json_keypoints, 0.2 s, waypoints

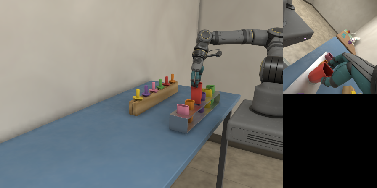R 360 -3 162, -2 -1 -100, -2 100 -1, 27, tips 12 18 105, 20 57 106, 6 57 105. Base. Camera 7 1024 452, 50 -81 -30, -85 -53 1
{"arm": {"points": [362.1, -1.8, 281.9, 360.7, -26.2, 162.1, 359.8, 20.7, 161.7], "thumb": [12.4, 18.0, 104.6], "index": [20.4, 57.4, 105.6], "middle": [5.6, 57.4, 105.4]}, "base": [0.0, 0.0, 0.000]}

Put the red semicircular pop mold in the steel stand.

{"arm": {"points": [365.0, -1.7, 265.5, 362.8, -18.4, 145.6, 361.5, 13.1, 145.4], "thumb": [13.5, 23.1, 103.7], "index": [19.4, 53.1, 104.7], "middle": [5.6, 56.2, 105.0]}, "base": [0.0, 0.1, 0.000]}
